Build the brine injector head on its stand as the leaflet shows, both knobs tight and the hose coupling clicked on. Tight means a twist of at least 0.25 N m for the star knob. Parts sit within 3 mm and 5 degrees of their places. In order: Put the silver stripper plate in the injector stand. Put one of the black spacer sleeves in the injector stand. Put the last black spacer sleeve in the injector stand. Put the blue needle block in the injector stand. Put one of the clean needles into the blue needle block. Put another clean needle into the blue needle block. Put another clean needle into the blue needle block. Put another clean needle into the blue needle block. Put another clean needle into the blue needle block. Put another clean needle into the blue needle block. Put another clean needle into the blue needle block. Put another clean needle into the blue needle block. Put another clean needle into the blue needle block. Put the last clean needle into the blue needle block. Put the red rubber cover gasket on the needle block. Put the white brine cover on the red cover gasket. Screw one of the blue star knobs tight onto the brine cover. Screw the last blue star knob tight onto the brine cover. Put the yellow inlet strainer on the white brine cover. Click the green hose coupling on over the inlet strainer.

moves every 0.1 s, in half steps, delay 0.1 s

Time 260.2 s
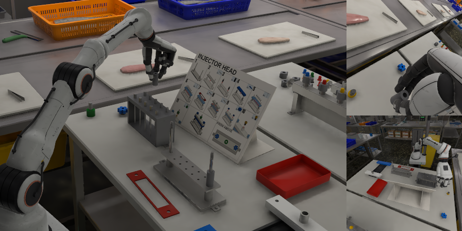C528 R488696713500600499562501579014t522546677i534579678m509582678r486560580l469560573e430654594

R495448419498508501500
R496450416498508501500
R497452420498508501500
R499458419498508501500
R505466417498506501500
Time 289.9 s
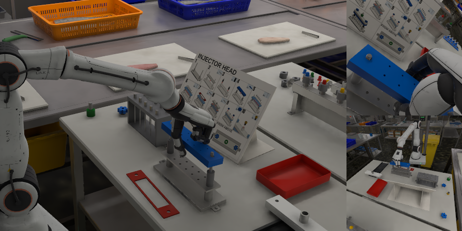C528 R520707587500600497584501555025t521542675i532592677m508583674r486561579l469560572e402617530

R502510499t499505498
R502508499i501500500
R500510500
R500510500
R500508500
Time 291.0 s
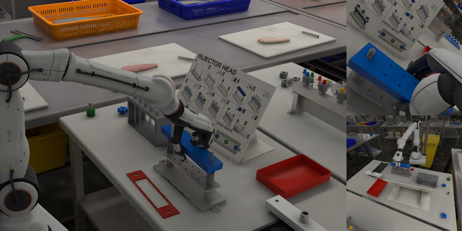C528 R520712587500600498584501555024t521543675i533592677m508583674r486561579l469560572e403617530

hold
hold
hold
hold
hold
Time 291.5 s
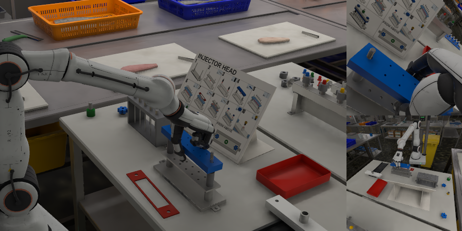C528 R520712587500600498584501555024t521542675i533592677m508583674r486561579l469560572e403617530

Rt500505499
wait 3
Ri499500501
hold
hold
Ri500499500
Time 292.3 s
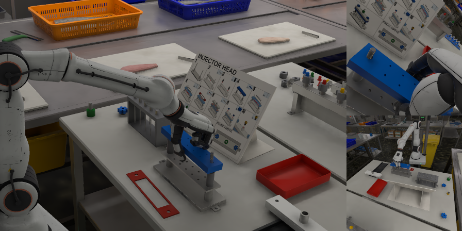C528 R520712587500600498584501555024t521542675i533593678m508583674r486561579l469560572e403617530

hold
Rt500506499
hold
R503498501t501506499i500499499
R503500501m500501500
R502504499t501505498
R500508500i500501500
R500510500
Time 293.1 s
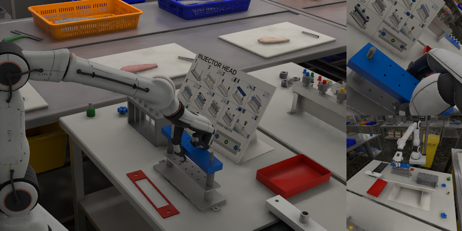C528 R520713587500600498584501555024t522543675i533592677m508584674r486561579l469560572e403617531

R500512500t500503499m500501500
R502510499i500501500
R502506499t499503499
R500504500
R500502500t499503499
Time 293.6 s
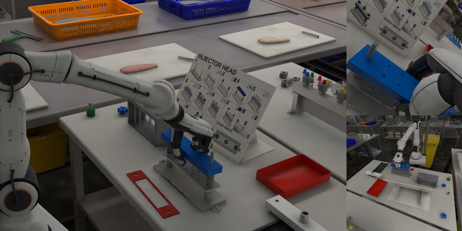C528 R520716587500600498584501555026t521542674i533593677m508585674r486561579l469560572e404618531

hold
Rt500503500
hold
Rt500502500
Rt500496500i500505500m500510501r500499503l500499502
Rt500486501i501512501m500518503r501495506l501496504
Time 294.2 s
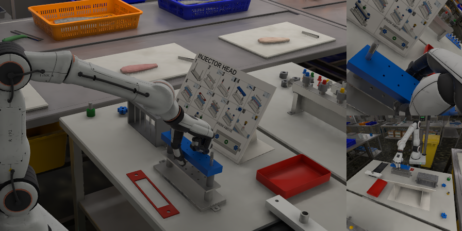C528 R520716587501600497584501555026t521542675i533594677m508585674r486561579l469560572e404617531

Rt500476502i501517501m500523504r500497511l500498506
Rt500475502i501518501m501522503r500499509l501497505
Rt500487501r500499509l501499507
Rm500508500r500500510l501499506
Rm500503500r499501510
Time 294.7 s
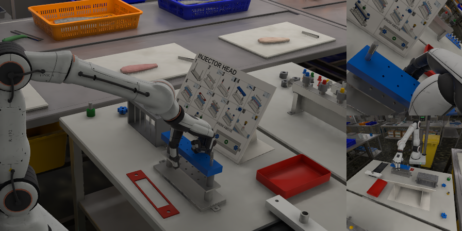C528 R520716587501600497584501555078t521515677i534615678m509614678r486557591l470556580e404617531

Rl500500502
Rr499501504
Rr500501503
hold
hold
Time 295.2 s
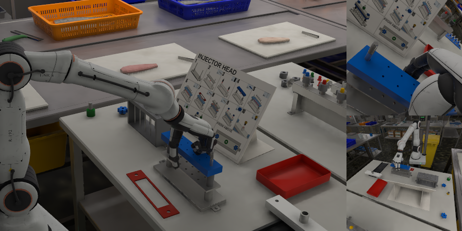C528 R520716587501600497584501555079t521516677i534617678m509617678r485557600l470555584e404617531

R498490501r500500499
R496472501r500500498
R498444501r501499496
R500426500r500500494
R499420509t501505500i499498500m500498500l501500499
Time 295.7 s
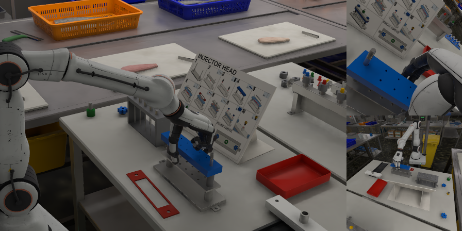C528 R520710587500600497584501555079t521516677i534617678m509617678r486557599l470555584e402617530

R494426519t500502500i500498500l501500500
R491428533t500505500i500495500m500495500r500500499
R487438545t500504500i500493500m500495500l500500501
R482446554t500504500i500495500m500495500
R478458560t500506500i500494500m500493500
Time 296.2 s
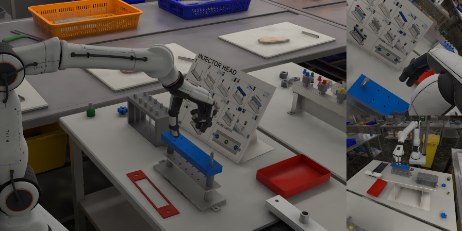C528 R518690594500600497584501555070t521521677i534612678m509612678r486557594l470555584e400617530

R475472563t500509500i500494500m500495500
R469486570t500506500i500494500m500493500
R468498572t500504500i500494500m500495500
R466504575t500505500i500494500m500493500
R466504575i500493500m500495500
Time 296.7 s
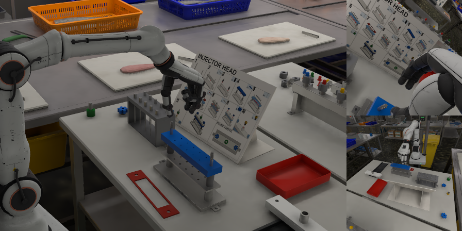C528 R511684613500600497584502555052t521529677i534603678m509603678r486557594l470555585e403617531

R466502573t500506500i500493500m500495500
R465506571t500504500i500493500m500495500
R464510569t500505500i500494500m500495500
R465522567t500505500m500495500
R468528563t500505500m500495500
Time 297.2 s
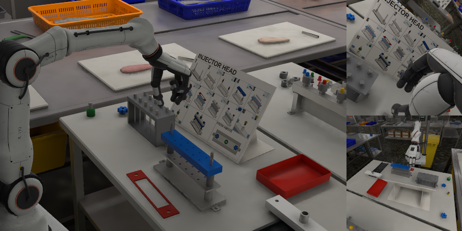C528 R501686633500600497584502555036t522536677i534592679m509594678r486557594l470555585e407618537

R468536563t500505500
R468538561t500504499i500497499m500498499r500500499l500500499
R475530546t500502500i500499500m500499500r500500499l501500500
R483518528t499501500r500500499
R491506510r500500501
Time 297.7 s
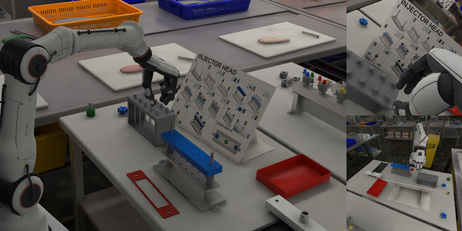C528 R493695650500600497584502555024t522543676i534588678m509589677r486557593l470555584e410619545

R496502501
hold
R500498496500500500500
hold
R499498498
R499504498
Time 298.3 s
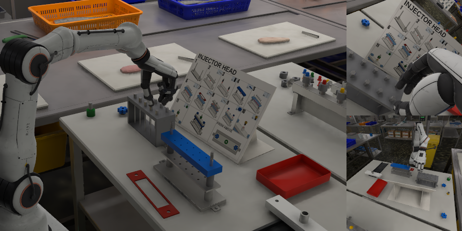C528 R492696652500600497584502555025t521543677i534589678m509589678r486557594l470555585e410620545

R499510498
R500520500503500501500
R501528502504500500500
R500532500
R501528497
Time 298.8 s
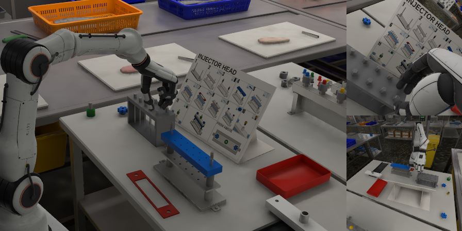C528 R492702652500600498584501555025t521543677i534589678m509589678r486557594l470555585e411620546

R501522497
R499514498
hold
hold
R499502498t500503500i500496500m500497500
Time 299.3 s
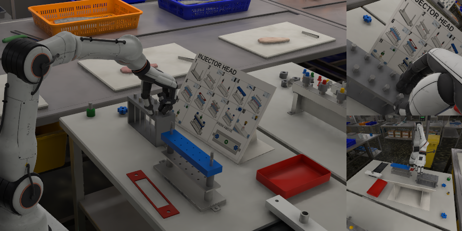C528 R492706652500600499584501555025t521543677i534589678m509589678r486557594l470555585e411620547

Rt500506500i500494500m500495500
Ri500493500
Rt500505500i500493499m500495500
Rt500505500i500493499m500495500
Rt500505500i500493500m500495500
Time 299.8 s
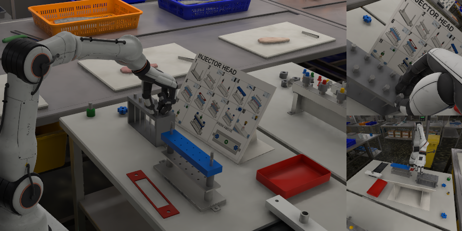C528 R492706652500600499584500555011t521550677i534581678m509583678r486557594l470555585e411620547

Rt500502500i500495500m500495500
Rt500500499i500495500m500495500
Rm500495500
Rt500504499i499498499m500500499r500500499
Rt501508498i499497498m500500498r500501496l500501497
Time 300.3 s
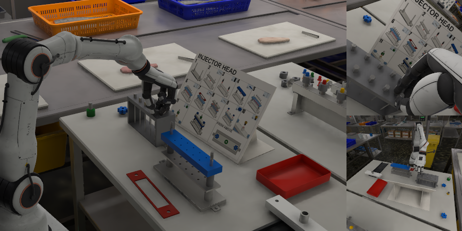C528 R492706653500600499584500555003t521551676i534574679m509575678r486557594l470555585e411620547

Rt501509499m500500499r500500496l501500496
Rt501508498r500500496l501500496
R499498498r500500496l501501496
R501486497r500500496l500501496
R501468497m500498499r500501496
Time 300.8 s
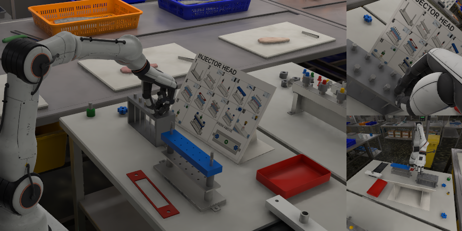C528 R492706652500600499584501555000t521554676i534574678m509577678r486557588l470557579e411620547

R499440498t501505499r500501496l500501497
R497418499
R496408501r499501497l500501498
R498408501
R500408500i499496499r499502498l500501499
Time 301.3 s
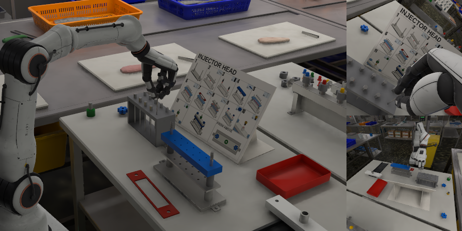C528 R492687653500600499584500555000t521555676i534575678m509577677r486558583l469558575e410619545

R500410496
R501416491
R507428485
R518446468
R528466451
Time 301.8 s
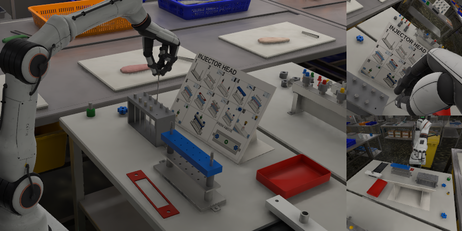C528 R493665651500600499584500555000t521554677i534574678m509577677r485560582l469559574e410619545

R538480436
R541488427
R541492422
R540496420
R542494420
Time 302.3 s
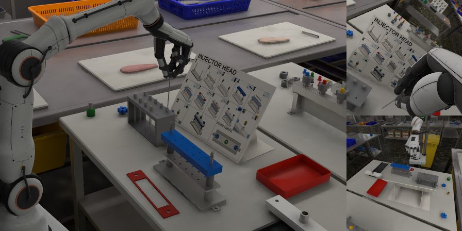C528 R503661633500600499583501555000t521554677i534574678m509577677r485560582l469559574e409618539

R543492422
R544494424
R543500426
R539506423
R538512419
